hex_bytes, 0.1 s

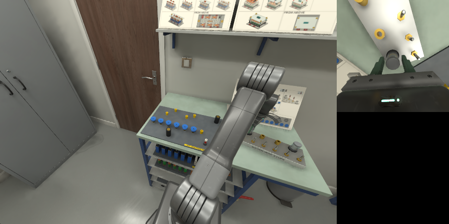R 529 588 553, 0 100 0, -81 0 -58, 49. Base. Camera 1533, 0 63 78, 100 0 0

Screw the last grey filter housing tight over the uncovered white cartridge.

7FD7FA7FF8008008008F9800800800
